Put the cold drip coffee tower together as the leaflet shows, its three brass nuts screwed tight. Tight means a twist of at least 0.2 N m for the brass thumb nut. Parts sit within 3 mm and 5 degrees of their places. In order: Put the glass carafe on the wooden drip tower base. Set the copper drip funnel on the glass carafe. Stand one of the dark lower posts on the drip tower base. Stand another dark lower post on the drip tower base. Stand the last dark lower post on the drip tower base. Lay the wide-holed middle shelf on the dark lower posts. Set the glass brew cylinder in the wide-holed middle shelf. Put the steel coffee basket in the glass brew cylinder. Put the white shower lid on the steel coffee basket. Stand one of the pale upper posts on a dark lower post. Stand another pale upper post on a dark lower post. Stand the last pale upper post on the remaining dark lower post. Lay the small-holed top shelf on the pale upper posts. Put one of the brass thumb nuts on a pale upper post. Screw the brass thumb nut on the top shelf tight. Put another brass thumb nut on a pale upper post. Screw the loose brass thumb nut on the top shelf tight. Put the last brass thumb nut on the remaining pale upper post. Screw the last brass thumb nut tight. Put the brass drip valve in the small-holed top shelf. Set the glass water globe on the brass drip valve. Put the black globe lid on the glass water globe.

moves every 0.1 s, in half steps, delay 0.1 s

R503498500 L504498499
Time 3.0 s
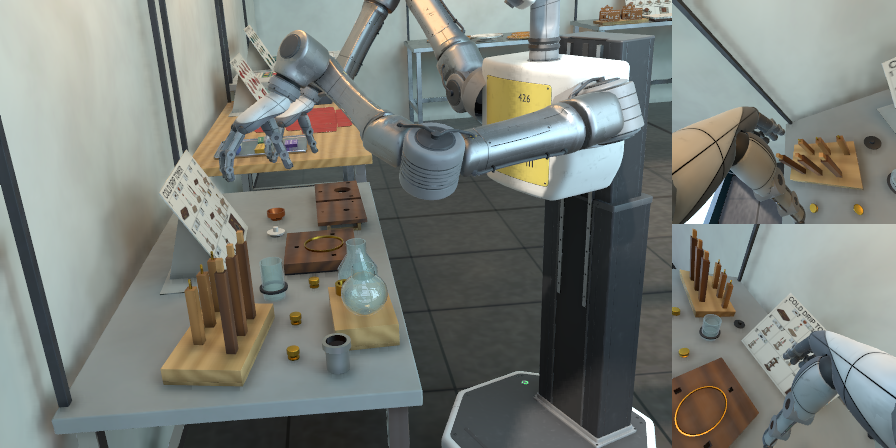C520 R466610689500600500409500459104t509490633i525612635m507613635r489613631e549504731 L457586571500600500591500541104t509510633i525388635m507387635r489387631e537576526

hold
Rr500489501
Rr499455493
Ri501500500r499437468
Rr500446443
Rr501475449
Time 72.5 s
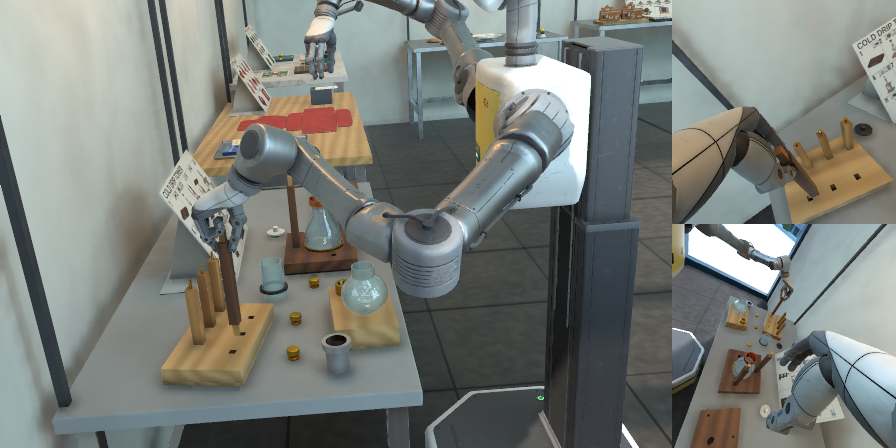C520 R490563727500600500457500410073t511506634i526595636m507595636r489543571e580537758 L440615548498599517599504491006t516466634i518436635m507451568r488454560e528597478

L542476600500502500500t503473490
L547474607500506500500t503473490e451496547
L546476610500516500500t503473490
L548480612501528499500t503473489
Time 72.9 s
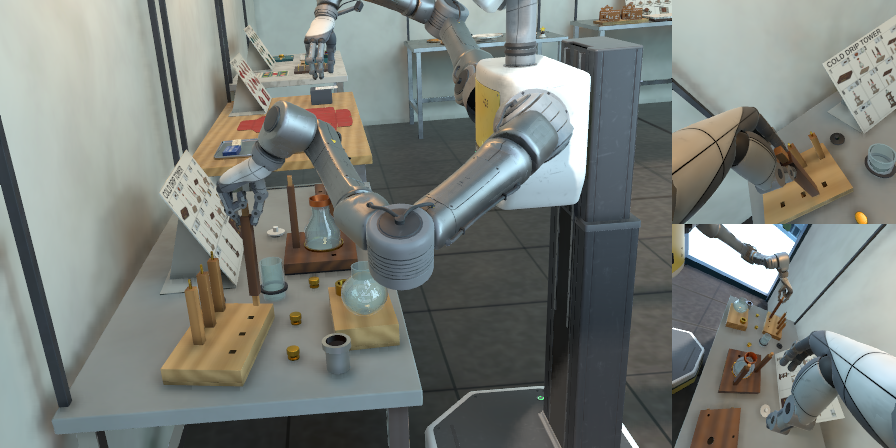C520 R490563727500600500457500410073t511506634i526595636m507595636r489543571e580537758 L449610570498599517599504487006t516466634i518436635m507451568r488454560e520598487

L548484612501538499500t503473489
L546486610501544499500t504473489
L548488612500550500500t504473490
L551490612500556500500t504473490
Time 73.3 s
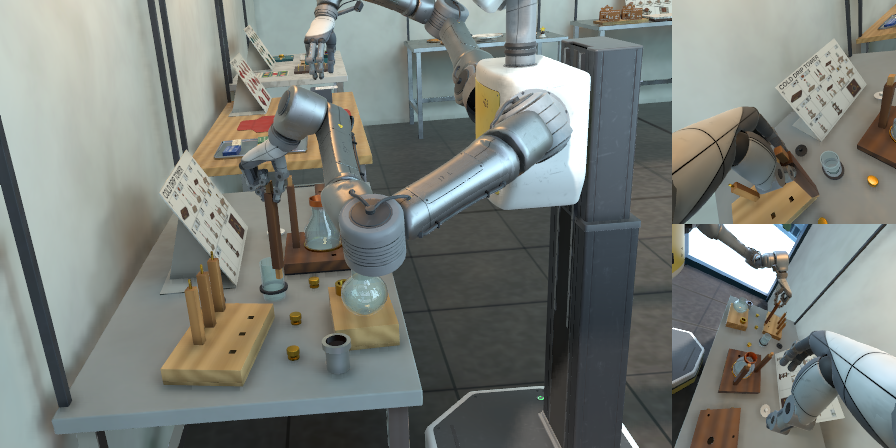C520 R490563727500600500457500410073t511506634i526595636m507595636r489543571e580538758 L459607595503599516591503460005t516465634i518436635m507451568r488454560e510597498

L551494612501560499500t504473490
L551498612501562499500t504473490
L549500610503562500500t504473489
L551504612503562500500t504473489
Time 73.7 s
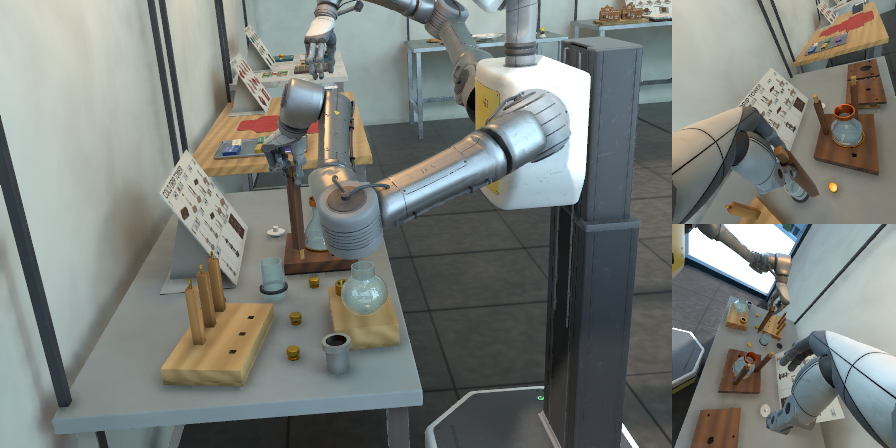C520 R490563727500600500457500410073t511506634i526595636m507595636r489543571e580537758 L470607619510599512565503424006t516466634i518436635m507451568r488454560e501595513

L552508610503560500500t504473489
L551512606503558500500t504473490
L545518595503550500500t504473490
L540520580503540500500
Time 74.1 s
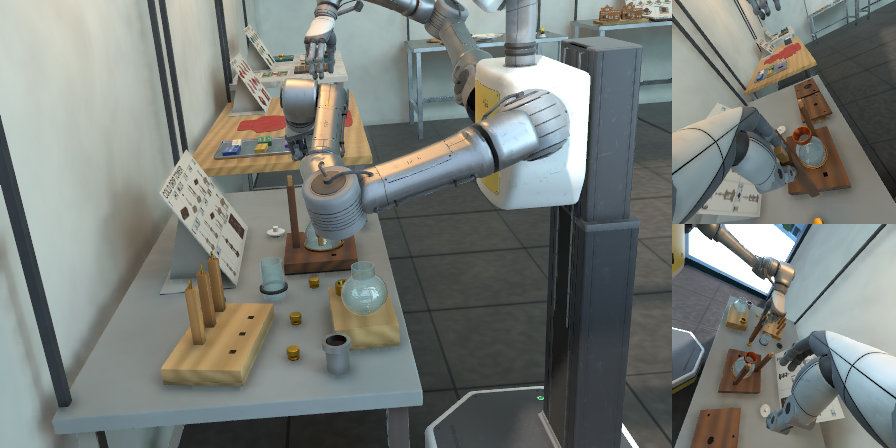C520 R490563728500600500457500410073t511506634i526595636m507595636r489543571e580537758 L481609643514599507527503404006t516466634i518436635m507451568r488454560e495594532

L530526557503524500500
L520532536503512500500
L511536517
L504534504
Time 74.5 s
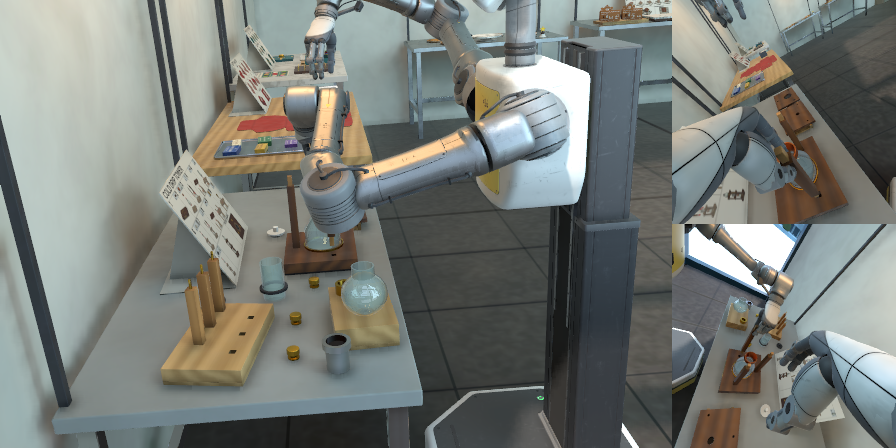C520 R490563728500600500457500410073t511506634i526595636m507595636r489543571e580537758 L487616654515599504511503401006t516466634i518436635m507451568r488454560e494596544

L501520499
L503506497
hold
hold
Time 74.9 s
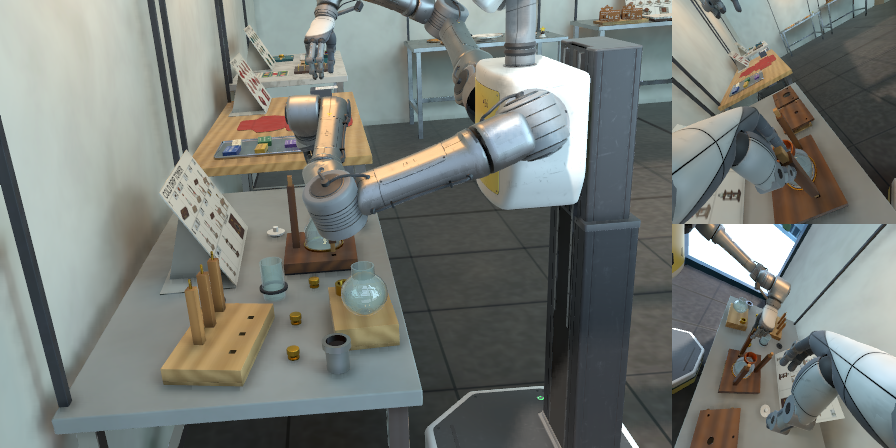C520 R490563727500600500457500410073t511506634i526595636m507595636r489543571e580537758 L487620655515599505511503401006t516466634i518436635m507451568r488454560e495599545

L501504499
L500510500
L501512499500502500500
L501510499
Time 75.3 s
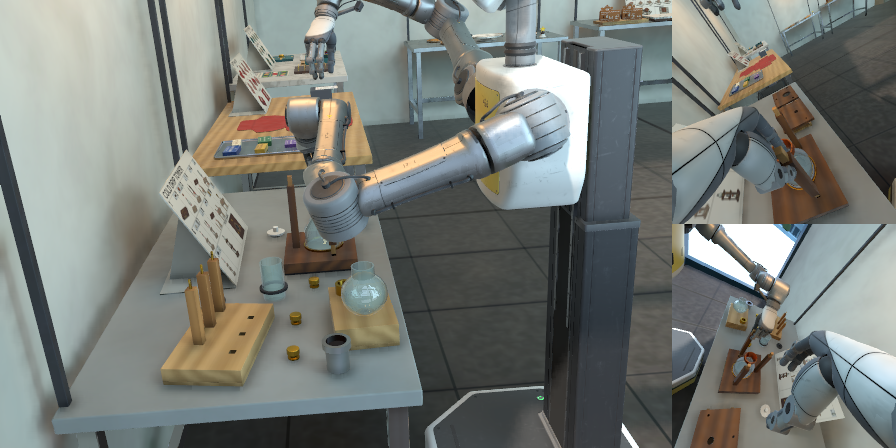C520 R490563727500600500457500410073t511506634i526595636m507595636r489543571e580537758 L487622655515599505511503401006t516466634i518436635m507451568r488454560e495600545

L501512499
L503512497
L503508497
hold
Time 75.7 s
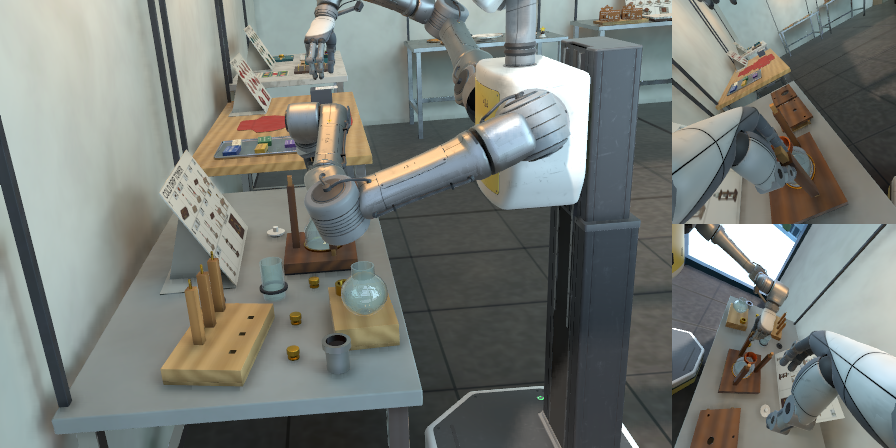C520 R490563727500600500457500410073t511506634i526595636m507595636r489543571e580537758 L487625655515599505510503401006t516466634i518436635m507451568r488454560e496602545

hold
hold
L501508499500496500500
L500518497501492499500
L502522496501492499500
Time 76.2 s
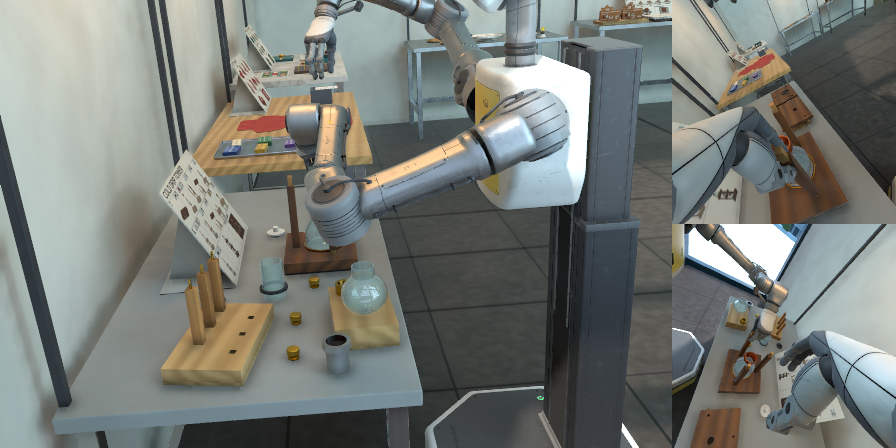C520 R490563727500600500457500410073t511506634i526595636m507595636r489543571e580537758 L487626655515599505511503401006t516466634i518436635m507451568r488454560e496603544

L502520496501494501500
L503512497
hold
hold
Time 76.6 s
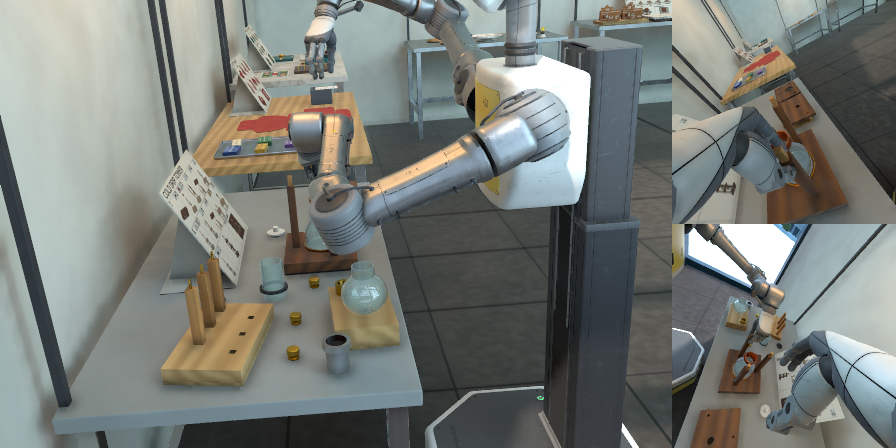C520 R490563727500600500457500410073t511506634i526595636m507595636r489543571e580537758 L487629655515599507516504401005t516466634i518436635m507451568r488454560e497606543

L501504499
Rt500498500i500502500m500502500 Lt504479493i503520492
Rt500497500i500504500m500503500 L501500499t502493498i501507498
L503498497t500501500i499500500
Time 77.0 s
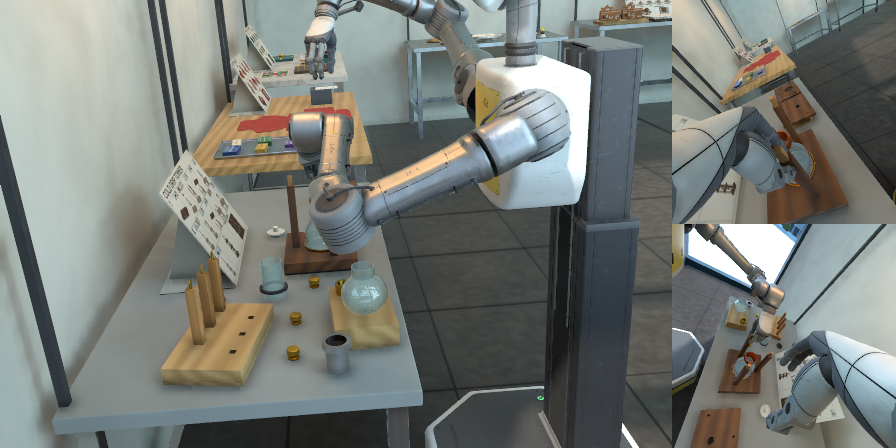C520 R490563727500600500457500410074t511506634i526595636m507596636r489543571e580538758 L487629655515599507516504401006t516466634i518436635m507451568r488454560e497606543

Li499500500
Lt500501500i500499500
L501498499
R503502500 L501494499t500502500i500497500
R495518513 L501476499t499506500i499492499m500501503r500501503
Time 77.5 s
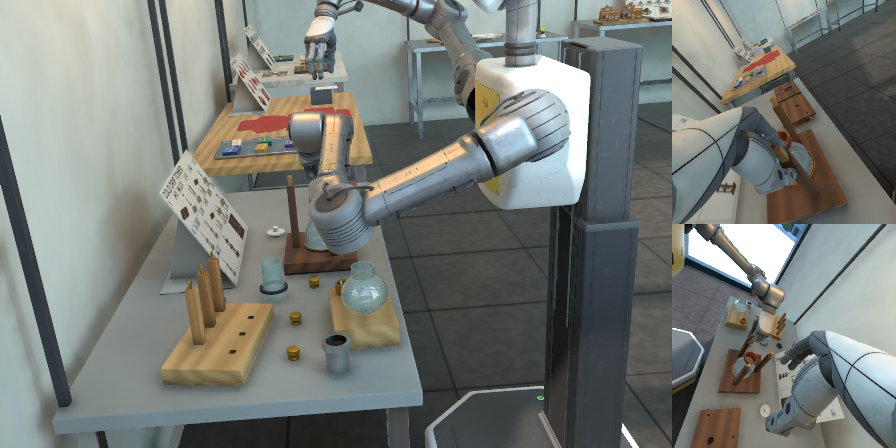C520 R490563727500600500457500410079t511504634i526599636m507598636r489543571e580537758 L487629655515599506516504401009t516468634i518433636m507452568r488454560e497606543

R486536529 L503456497t499509500i499490499m500502505r500501506
R478556543 L502436496t499506500m500501508r501501506
R473568553 L502426490i499497500m500501508r501501506
R474578560500506500500 L498430474500498500500m500500506r501501505
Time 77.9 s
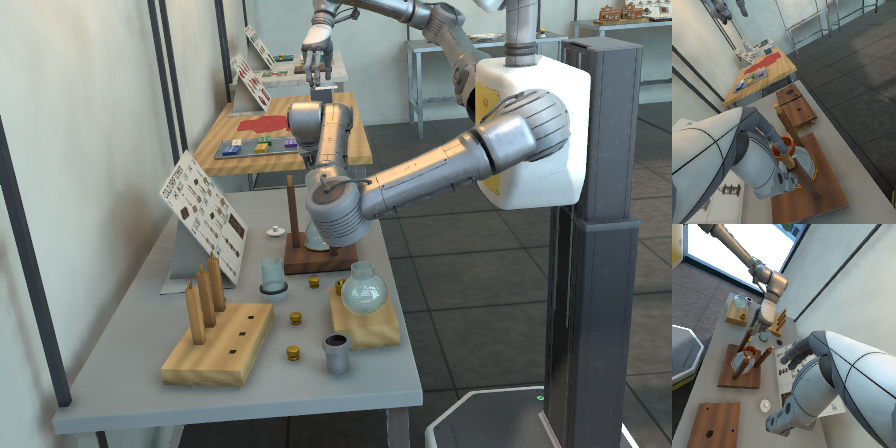C520 R486571733500600500457500410079t511504634i526599636m507598636r489543571e577543759 L487621654515599507515504401021t514476634i517424635m507453573r489455565e495601544

R477584566501516501500 L496440455m500500504r500501504
R485588569501530501500 L495450431499496501500t500499500
R495590571503542500500 L494460409499494501500
R504590568503552500500 L494472392499494501500r500500501
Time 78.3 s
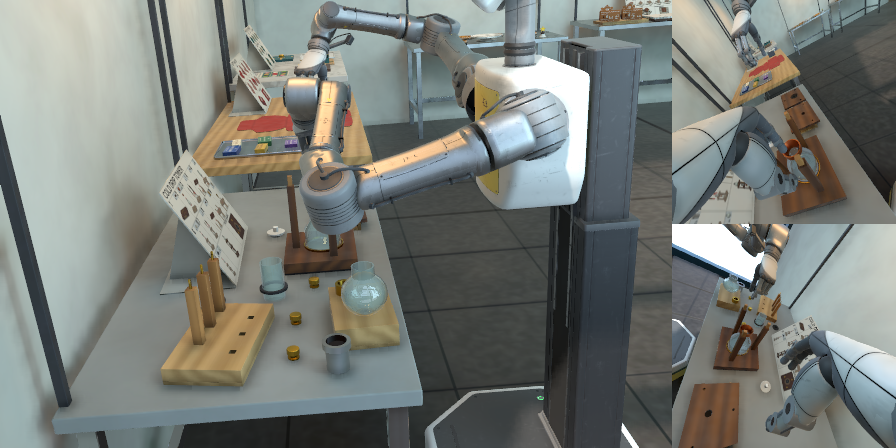C520 R480590748500600499446499416079t511504634i526599636m507598636r489543571e577548761 L485608646514599507517504402021t514476634i516423635m507454580r489456570e494593537

R508592570503558503500 L492484381497494503500
R509592568503558503500 L492492375497494503500
R509594568501556501500 L494496374497494500500
R507598568501552501500 L496500374496494501500
